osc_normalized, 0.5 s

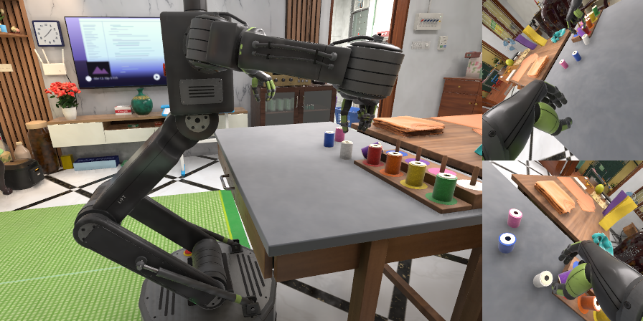R 482 -88 842, 1 1 -100, 98 18 1, 48, tips 15 16 124, 24 79 125, 6 78 125, -10 40 66, -21 39 59. L 305 357 889, 7 -6 -100, -76 65 -9, 30, tips 15 -25 124, 21 -69 126, 4 -69 125, -12 -69 122, -28 -72 109. Base. Camera -14 -855 1041, 16 93 -33, 98 -18 -2

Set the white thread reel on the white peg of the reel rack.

[-0.085, 0.027, -0.300, 0.003, 0.010, 0.016, -0.12, 0.000, -0.006, 0.000, 0.000, 0.006, 0.000, 0.000, 0.000, 0.000, 0.000, 0.000, 0.000, 0.000, 0.000, 0.000, -0.002, 0.001, -0.003, 0.000, 0.000, 0.000, 0.38, 0.000, 0.000, 0.000, 0.000, 0.000, 0.000, 0.000, 0.000, 0.000, 0.000, 0.000, 0.000, 0.000, 0.000, 0.000, 0.000, 0.000, 0.000]
